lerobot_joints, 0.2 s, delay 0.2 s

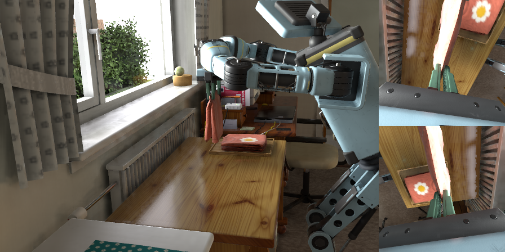R joints 129 22 -87 81 100 -98 -33, 557 -97 292, -1 1 -100, 100 5 0, 7. L joints 122 12 -76 75 91 -104 -25, 554 37 294, -1 -3 -100, -100 -3 1, 7. Torso joints 397. Base. Camera 185 1635 586, 28 -93 -25, -96 -27 -5
{"right_j1.pos": 128.8, "right_j2.pos": 21.7, "right_j3.pos": -87.5, "right_j4.pos": 80.5, "right_j5.pos": 99.9, "right_j6.pos": -97.8, "right_j7.pos": -32.9, "right_grip.pos": 6, "left_j1.pos": 121.9, "left_j2.pos": 12.0, "left_j3.pos": -76.1, "left_j4.pos": 74.8, "left_j5.pos": 91.4, "left_j6.pos": -104.3, "left_j7.pos": -24.9, "left_grip.pos": 7, "t1.pos": 396.6, "forward.pos": 0.0, "left.pos": 0.0, "turn_left.pos": 0.0}

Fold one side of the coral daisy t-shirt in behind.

{"right_j1.pos": 128.8, "right_j2.pos": 21.7, "right_j3.pos": -87.5, "right_j4.pos": 80.6, "right_j5.pos": 99.9, "right_j6.pos": -97.8, "right_j7.pos": -32.8, "right_grip.pos": 4, "left_j1.pos": 121.9, "left_j2.pos": 12.1, "left_j3.pos": -76.1, "left_j4.pos": 74.9, "left_j5.pos": 91.4, "left_j6.pos": -104.3, "left_j7.pos": -24.8, "left_grip.pos": 5, "t1.pos": 396.6, "forward.pos": 13.3, "left.pos": 66.5, "turn_left.pos": 0.0}
